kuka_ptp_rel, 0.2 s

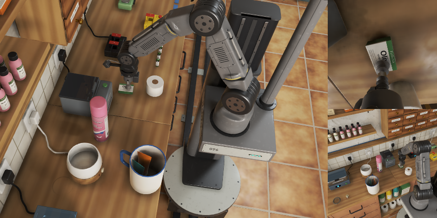R joints 110 27 10 113 -7 39 -8, -25 -425 23, 0 0 -100, -100 -4 0, 0. Torso joints 480. Camera 902 -267 1169, -59 0 -80, -12 99 9

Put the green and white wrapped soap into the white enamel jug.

PTP_REL {A1 -0.17, A2 0.72, A3 -0.22, A4 0.03, A5 -0.10, A6 -0.67, A7 0.14}
